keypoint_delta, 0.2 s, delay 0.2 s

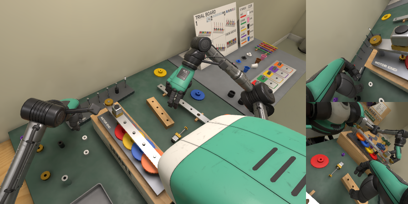R 137 492 445, 0 100 1, -59 0 -80, 44, tips 15 17 124, 24 76 125, 7 76 125, -10 40 66, -22 39 60. L -218 507 333, 0 100 0, 18 0 -98, 14, tips 15 -26 124, 21 -56 126, 4 -56 126, -9 -33 67, -20 -34 61. Base. Camera 621, 6 75 66, 100 -8 0

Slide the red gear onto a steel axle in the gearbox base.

R533512466488500511513499487t500500500r500500500l500500500 L500500500499500504501500495t500500500i500500500m500501500r500500500l501500500 B500500500
